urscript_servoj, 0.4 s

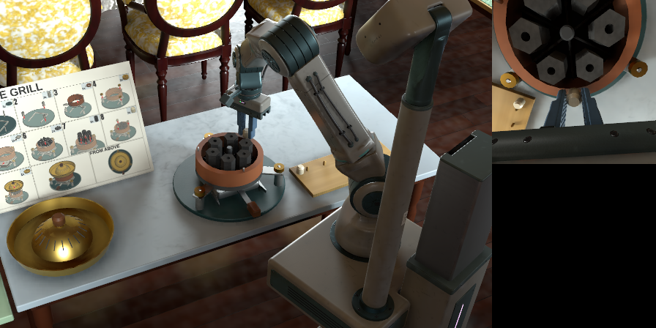R joints -42 31 -57 117 34 51 44, 489 -32 126, 0 0 -100, 98 20 0, 20. Torso joints 481. Base. Camera -563 1065 1259, 53 -56 -63, -71 -71 3
servoj([-0.7244, 0.5360, -1.0008, 2.0433, 0.5892, 0.8824, 0.7654])
rq_move(209)
set_torso([0.481])
set_base([0.000, 0.000, 0.0000])

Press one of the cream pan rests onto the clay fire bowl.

servoj([-0.7111, 0.5495, -0.9828, 2.0481, 0.6058, 0.8670, 0.7548])
rq_move(254)
set_base([0.000, 0.000, 0.0003])
